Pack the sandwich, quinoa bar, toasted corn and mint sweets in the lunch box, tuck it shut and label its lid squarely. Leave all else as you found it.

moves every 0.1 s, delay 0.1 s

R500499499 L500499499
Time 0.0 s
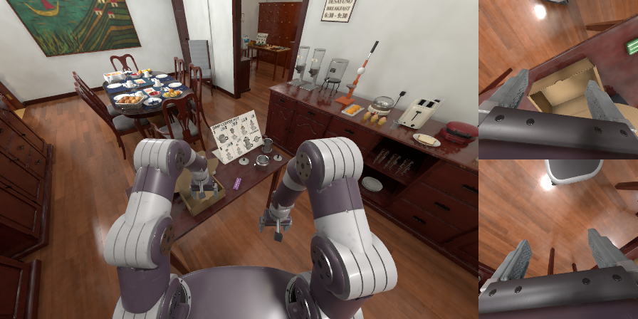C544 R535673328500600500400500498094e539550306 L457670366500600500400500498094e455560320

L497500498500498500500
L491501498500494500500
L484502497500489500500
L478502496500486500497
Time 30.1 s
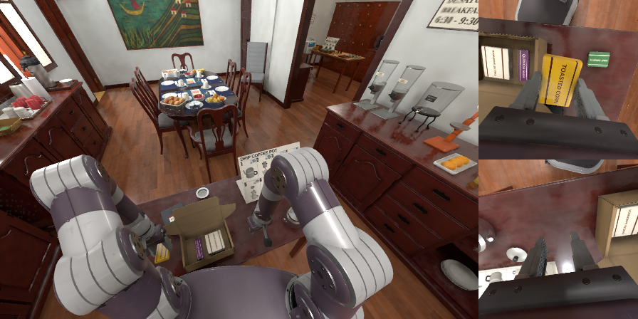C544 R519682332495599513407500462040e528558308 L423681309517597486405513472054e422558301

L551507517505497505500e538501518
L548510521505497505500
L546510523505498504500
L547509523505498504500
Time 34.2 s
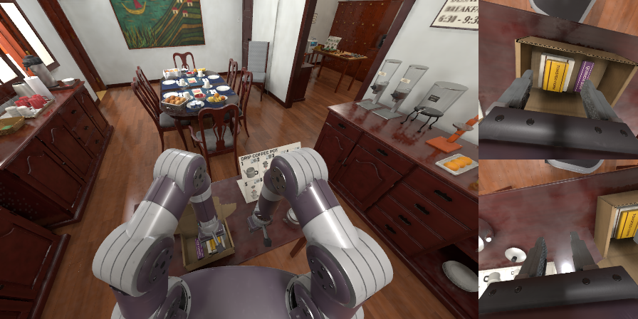C544 R518683332495599512407500462040e527558306 L470689321500600500406500465080e467562310

B449499551
B442499557
B440498559
B442498558
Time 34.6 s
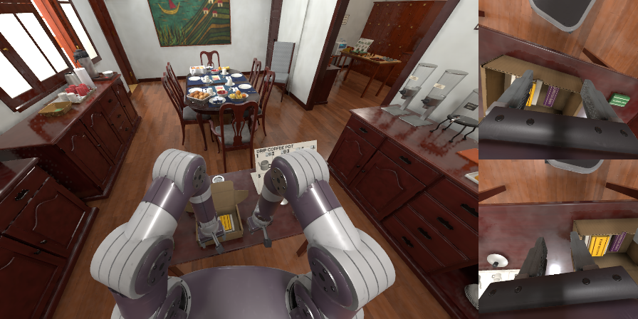C544 R518682331495599513407500462040e527558304 L471689321500600500406500465080e466562307

R502500501 B447498553
B456499544
B468499532
B482500517
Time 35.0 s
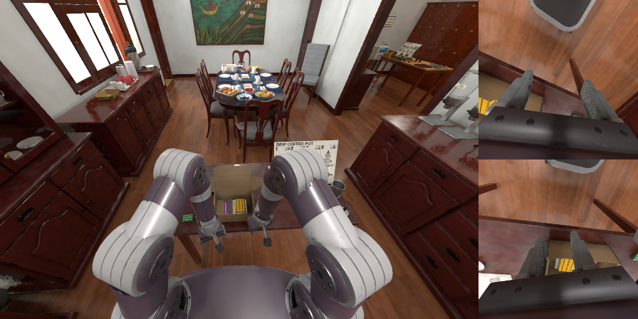C543 R518682333495599513407500463040e528558309 L471689322500600501406500465080e468562314

hold
hold
L500500502
hold
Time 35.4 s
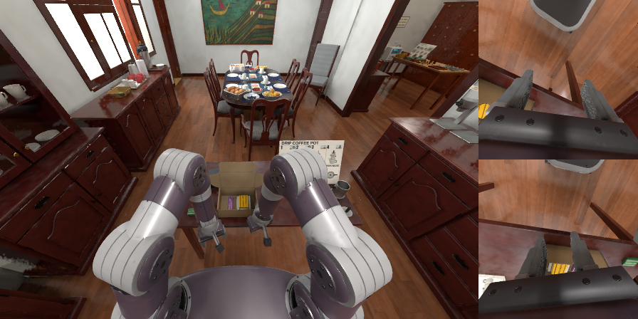C544 R518682332495599513407500462040e528558308 L470689322500600500406500465080e468562313

hold
hold
hold
hold
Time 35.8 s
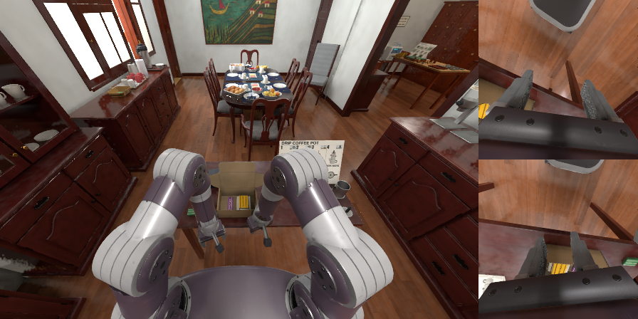C544 R518682332495599513407500462040e528558308 L470689322500600500406500465080e468562313

hold
hold
hold
hold
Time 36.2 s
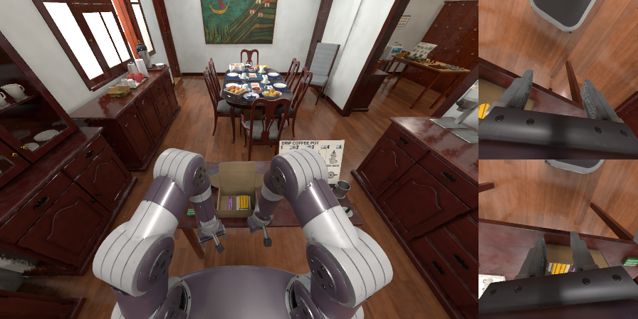C544 R518682332495599513407500462040e528558308 L470689321500600500406500465080e468562312

hold
hold
hold
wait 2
R506498509502500500500 L493500507
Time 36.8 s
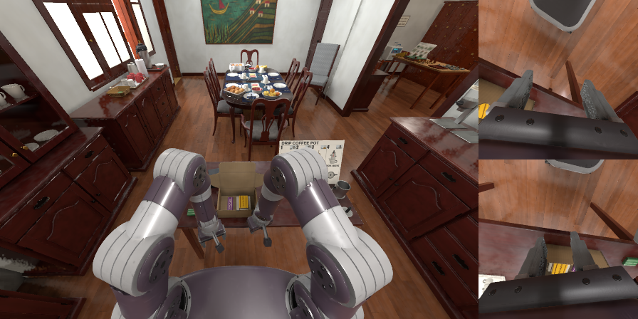C544 R518682332495599513407500462040e528558308 L470689321500600500406500465080e468562313

R512496518504500500500e512501501 L486500515500501500500
R511496517505500501500e510499503 L486500516499501500500e492500510
R507496512506499501500e507500497 L489500514e494500505
R506497508506498500500 L489500512500501501500
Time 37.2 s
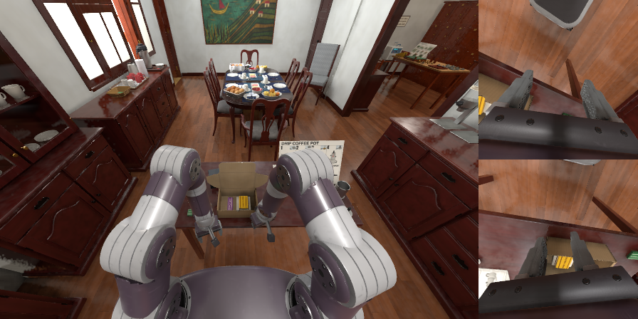C544 R522682338493598517407500462040e531559308 L466690327501600500406501466080e464563317

R505497507506498499500 L489501511
R505496508506498500500 L490501512
R506496508506499500500 L490501512500501500500
R507497510507499500500 L489501513499501500500
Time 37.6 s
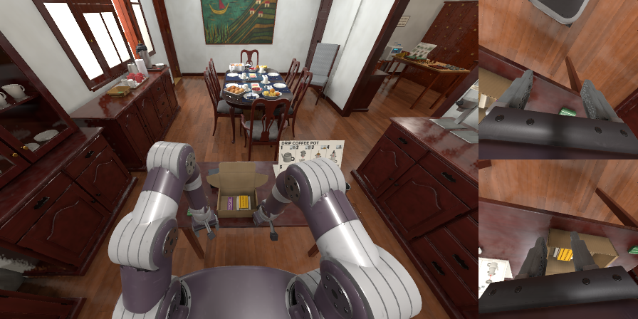C544 R524681341493597525409503460040e535560303 L462689332500600499406500467080e460563321

R507497511508498500500 L488502514
R508496512508498499500 L487502515500501501500
R508495512508498499500 L487501515500501501500
R511495516511498498500 L483502520501502501500
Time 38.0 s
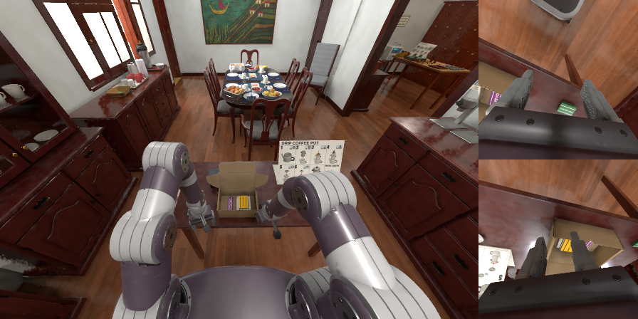C544 R527680346492593535410507458040e538563297 L457690339500600498405499468080e455565324

R516494524515497497500 L475503530502504501500
R517492529515495499505 L468506536504507501500
R514490530511491502500 L465509537507510501500
R511488530506487505512 L466509536508511501500
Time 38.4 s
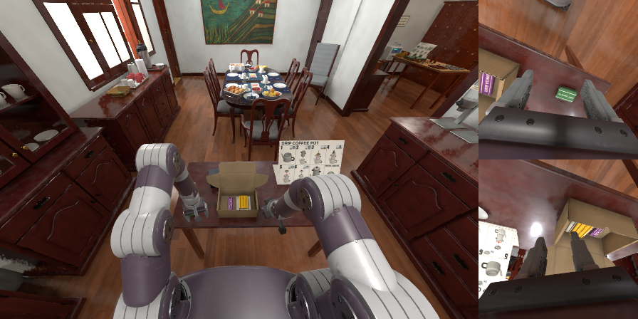C544 R533677358490585552413518454040e541565297 L445693353499600502403500476080e448569327

R509487529503485507500 L468509533508510501500
R509488529501484508519 L473507529507508502500
R509487529500484508500 L479504521506506502500
R510487528500483508507 L488502512504504501500
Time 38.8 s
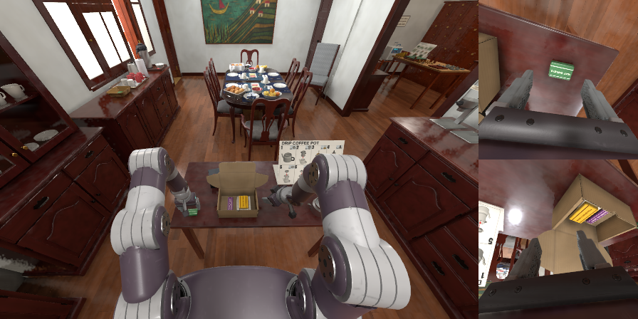C544 R537672371469581551424511436059e550563310 L432697366499599511401500489080e439576330

R510487528501483508500 L495500504
R509488527501483509505
R508491523501484508500
R507495522500483506504
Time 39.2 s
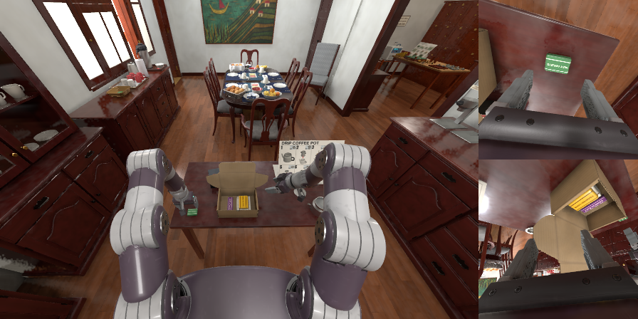C544 R541667383448575540441503419071e560565321 L430697368499599514400500492080e436577331

R506498524500483504500
R506503522500483501500
R504508516500484499500
R502509511500487499500
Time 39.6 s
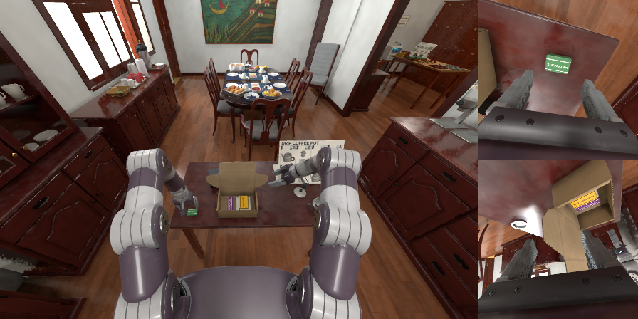C544 R543667392437573526461500408075e566575329 L430697368499599514400500492080e436577331

R500507507500491499500
R499504503500495499500
R499502500501498499500
hold
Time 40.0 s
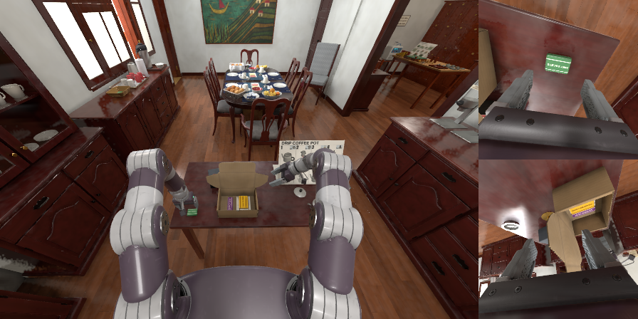C544 R544670395435574516475499403075e567584334 L430697368499599514400500492080e436577330

hold
hold
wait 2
L499500499
hold
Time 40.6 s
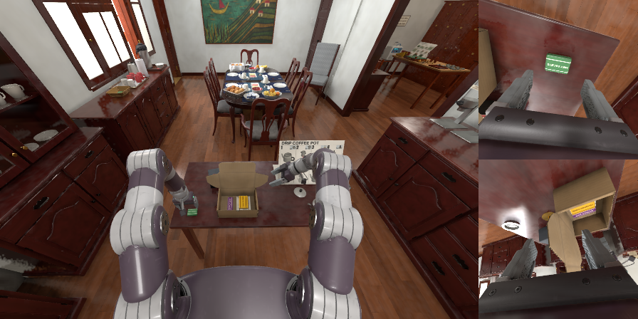C544 R544671396435575516476500403075e567584334 L430697368499599514400500492080e437577330

hold
hold
L500507500
L500517502
R500499500 L500526503
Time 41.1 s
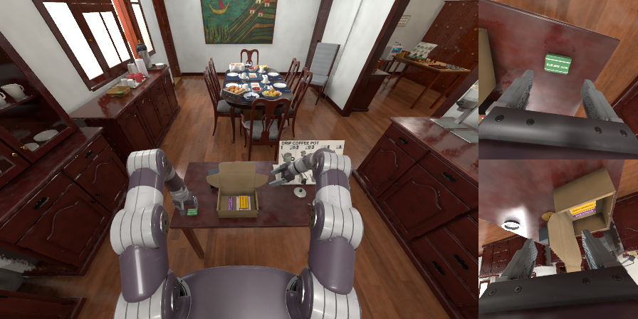C544 R544671396435574516476500403075e566584334 L429699369499599514400500492080e436579331

L500531504
L500531504
L500528504
L500521503
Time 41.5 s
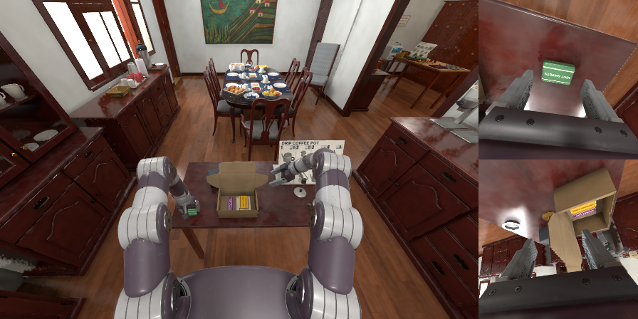C544 R544671396435575516476500403075e567584334 L429711370499599513400500491080e436590335

L501514501
L501506500
L500501500
hold
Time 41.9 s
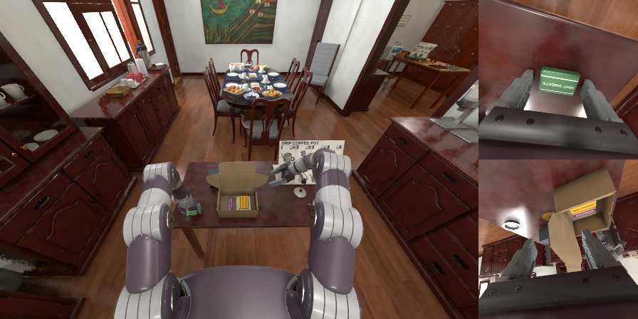C544 R544671396435575516476500403075e567584334 L430718371499599514400500492080e436597337

L500499499500500500471
hold
hold
hold
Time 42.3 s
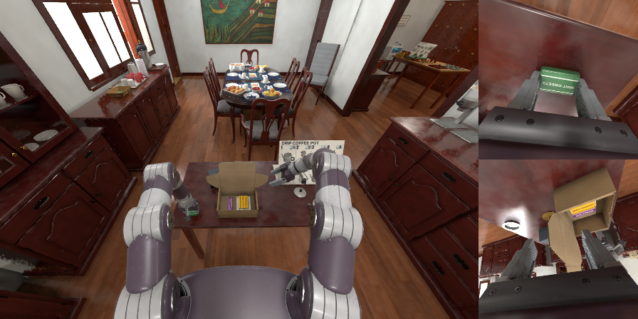C544 R544671396435575516476500403075e567584334 L430719372499599514400500492057e436597337

L499498499
L499490499500500500492
L499481499
L500472499
L500467499
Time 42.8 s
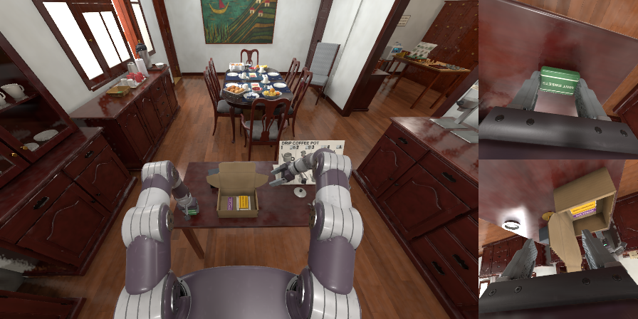C544 R544671396435575516476500403075e567584334 L430716372499599514400500492057e436593336

L500471499
L500480499
L500489499
hold
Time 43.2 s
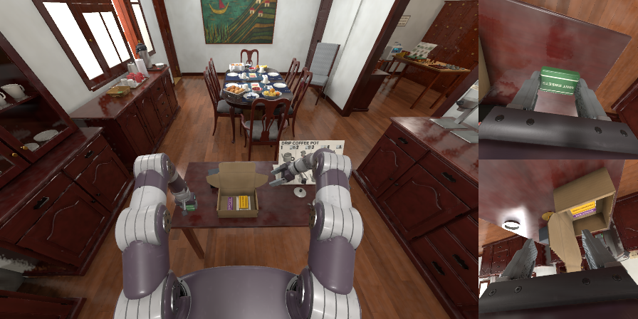C544 R544671396435574516476500403075e566584334 L429703372498599514400500492057e436584333

hold
hold
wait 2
R500498498
hold
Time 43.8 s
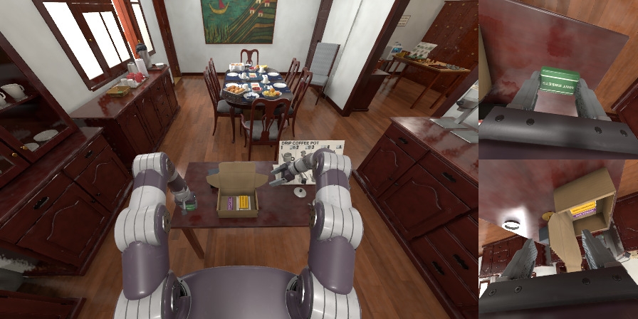C544 R544671396435575516476500403075e567584334 L430702371499599514400500492057e436583333

hold
hold
L511495502
L523491504500501500500
L535487505
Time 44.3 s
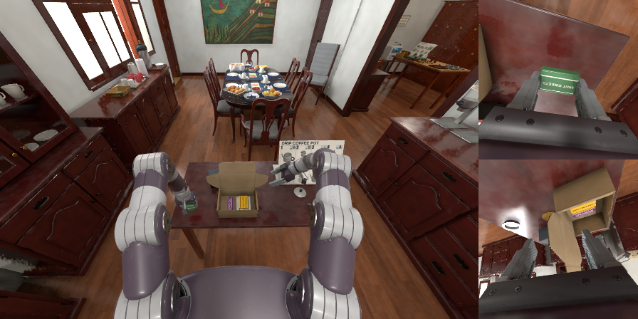C544 R544670396435575516476500403075e567584334 L430702372499599514400500491057e438582333

L544485505500501499500
L549484506500502499500
L551484507
L551485509
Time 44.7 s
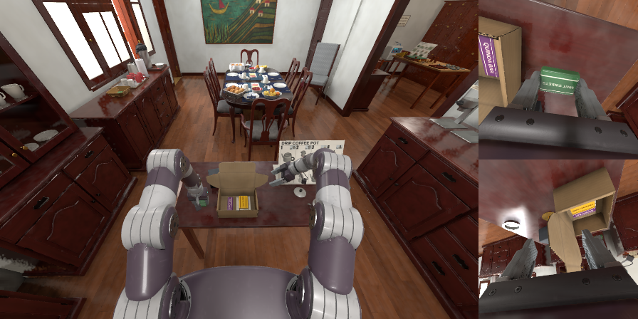C544 R544670396435575516476500403075e566584334 L446697374499599514400500493057e450578332

L552487509500501499500
L553491508500502499500
L553495506500502499500
L552497506501502499500
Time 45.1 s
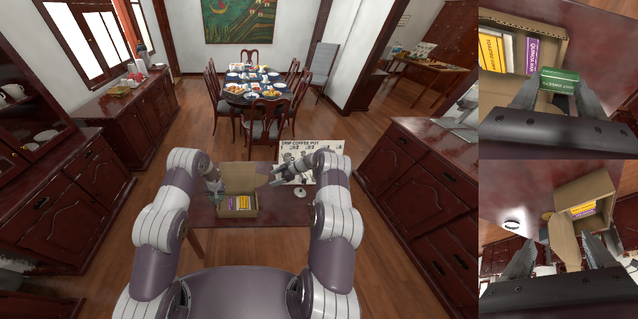C544 R544670396435575516476500403075e566584334 L471691379499599514400500495057e464577331

R499499498 L552498507
L552500506500502499500
R499499499 L550503505
L537512504
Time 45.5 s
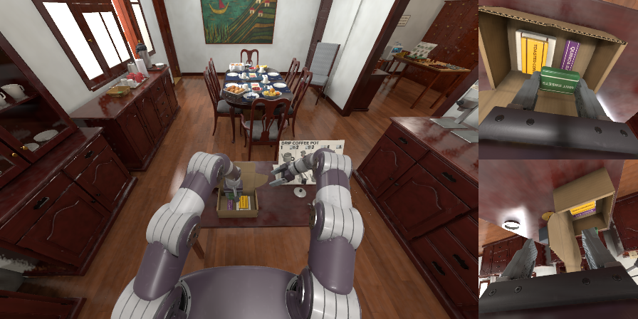C544 R544670395435574516476500403075e566584334 L494690382499599514400500498057e477582330

L521521502
L508529500501501499500
L502531500
L499526499
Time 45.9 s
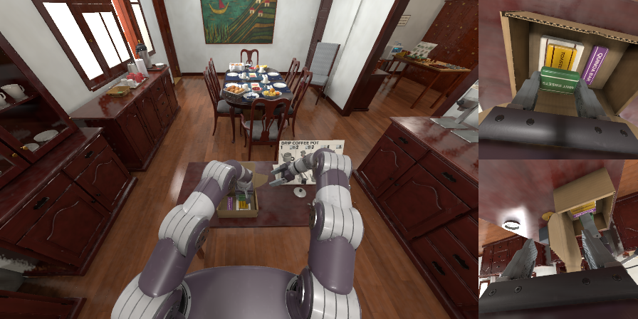C544 R543670396435574516476500403075e566584334 L504697383500599514400500498057e484592331

L499518499500500500514
L499509499500500500510
L499503499
hold
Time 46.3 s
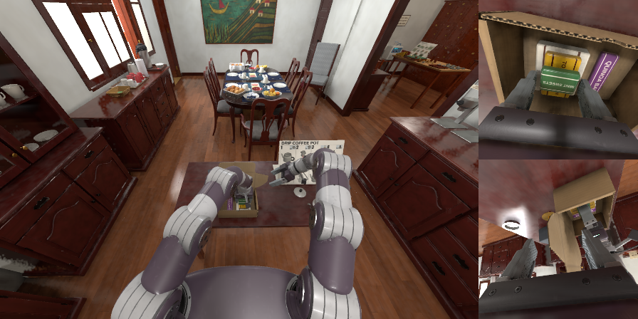C544 R544670395435574516476500403075e566584334 L505707383500599514400500499067e485599332

L498497499
L498486499
L497474498
L490463496501500497500
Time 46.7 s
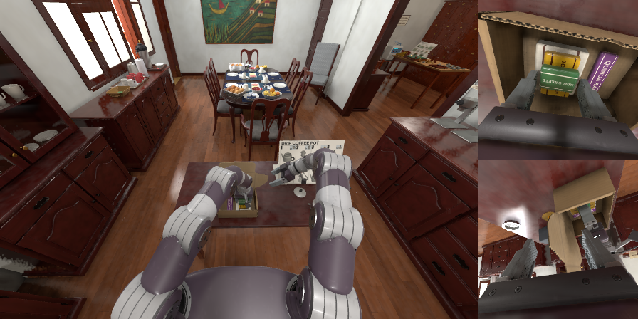C544 R544670395435574516476500403075e566584334 L505705383500599514400500499067e484597332

L482458495502501494500
L475465497506504494500
R498499499500500500500 L471476498511506496500
R499499499 L468483498514508498500
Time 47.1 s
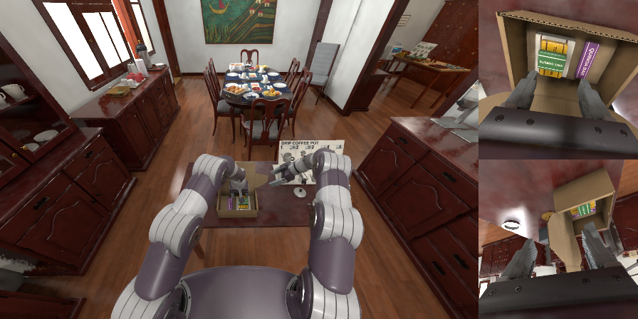C544 R543670395435574516476500403075e566584334 L500691382506598517400506501067e477581329

L467485498516508500500
L466486499517508502500
L466485500517508502500
Re500502501 L466485502516508502500e478489499
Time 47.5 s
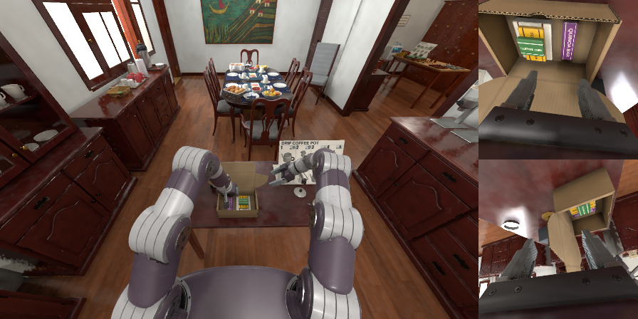C544 R544670395435574516476500403075e566584334 L487684382511592537401506514067e469571325

L468486503513510502505
L473487504509513500500
L478488505505516498500
L479488505503518497500
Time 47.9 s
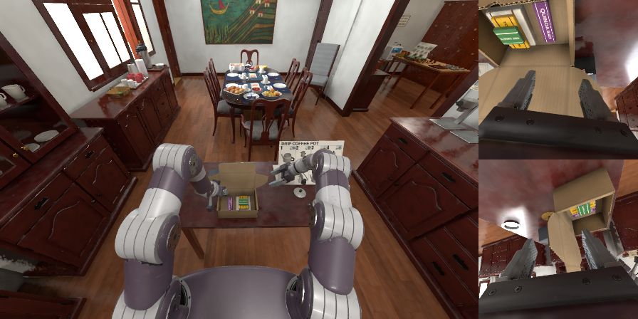C544 R544671396435574516476500403075e566585334 L472678384518582555405500532072e458567324

L479488504503519498500
L479488503503519498500
L480488503504519497504
L480488502504519497500
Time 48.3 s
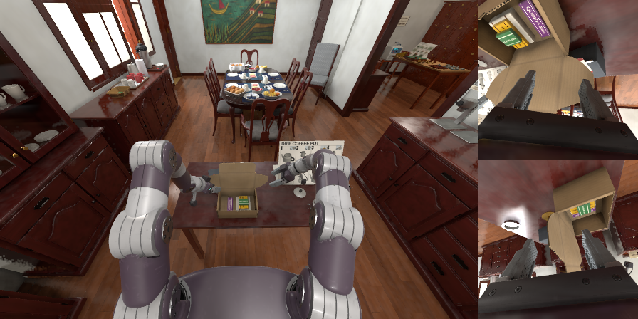C544 R544671396435574516476500403075e566585334 L463673386536578551417501556072e445566325

L481488502503519497500
L484489502503518497500
L486491503503518498500
L486495505502519499500
